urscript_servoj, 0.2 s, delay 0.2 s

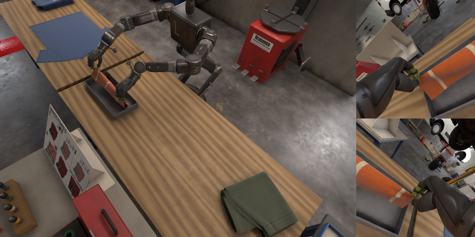R joints 84 24 -68 68 41 -64 40, 727 -152 137, 22 -4 -97, 97 6 21, 5, tips 16 39 123, 21 59 125, 4 58 124, -12 54 122, -28 56 109. L joints 100 30 -98 71 56 -51 55, 722 178 137, 22 1 -98, -98 1 -22, 1, tips 16 -43 122, 21 -59 125, 4 -58 124, -12 -53 122, -28 -56 109. Torso joints 230. Base. Camera 1051 1012 1095, -42 -42 -81, -76 65 6
servoj([1.4709, 0.4247, -1.1865, 1.1875, 0.7087, -1.1116, 0.6980]) # right
rq_move(243) # right
set_thumb([0.016, 0.039, 0.123]) # right
set_index([0.021, 0.059, 0.125]) # right
set_middle([0.004, 0.058, 0.124]) # right
set_ring([-0.012, 0.054, 0.122]) # right
set_little([-0.028, 0.056, 0.109]) # right
servoj([1.7512, 0.5310, -1.7092, 1.2398, 0.9832, -0.8890, 0.9568]) # left
rq_move(254) # left
set_thumb([0.016, -0.043, 0.122]) # left
set_index([0.021, -0.059, 0.125]) # left
set_middle([0.004, -0.058, 0.124]) # left
set_ring([-0.012, -0.053, 0.122]) # left
set_little([-0.028, -0.056, 0.109]) # left
set_torso([0.230])
set_base([0.000, 0.000, 0.0000])

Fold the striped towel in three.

servoj([1.5190, 0.4377, -1.1614, 1.2337, 0.7484, -1.1995, 0.6839]) # right
rq_move(254) # right
set_thumb([0.017, 0.049, 0.119]) # right
set_index([0.020, 0.051, 0.122]) # right
set_middle([0.004, 0.056, 0.124]) # right
set_little([-0.028, 0.055, 0.109]) # right
servoj([1.8266, 0.5524, -1.7109, 1.2878, 1.0587, -0.9536, 0.9293]) # left
rq_move(255) # left
set_thumb([0.016, -0.051, 0.119]) # left
set_index([0.020, -0.051, 0.123]) # left
set_middle([0.004, -0.058, 0.123]) # left
